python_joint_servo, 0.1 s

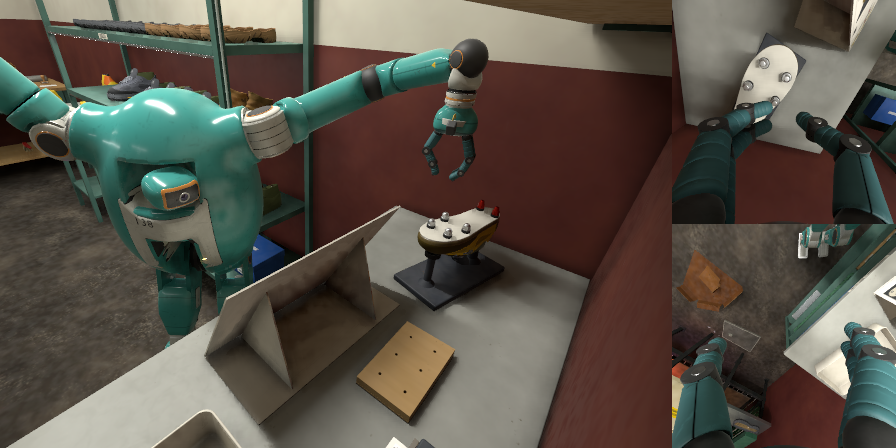R joints -5 147 35 84 -35 101 114, 365 -306 468, 0 0 -100, 0 100 0, 126, tips 0 -75 146, 12 74 147, -12 74 147. L joints 97 143 -81 96 -73 105 -145, 132 651 316, -1 1 -100, -52 -85 0, 26, tips 0 22 145, 12 -21 146, -12 -21 146. Torso joints 478. Base. Camera 850 334 600, -86 8 -51, 7 100 4
right.servo_j([-0.079, 2.563, 0.607, 1.460, -0.619, 1.766, 1.986])
right.gripper.move(0.126)
right.move_thumb(0.000, -0.075, 0.146)
right.move_index(0.012, 0.074, 0.147)
right.move_middle(-0.012, 0.074, 0.147)
left.servo_j([1.695, 2.490, -1.409, 1.670, -1.278, 1.833, -2.534])
left.gripper.move(0.026)
left.move_thumb(0.000, 0.022, 0.145)
left.move_index(0.012, -0.021, 0.146)
left.move_middle(-0.012, -0.021, 0.146)
torso.move(0.478)
base.move(0.000, 0.000, 0.000)

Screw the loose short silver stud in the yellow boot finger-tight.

finish()
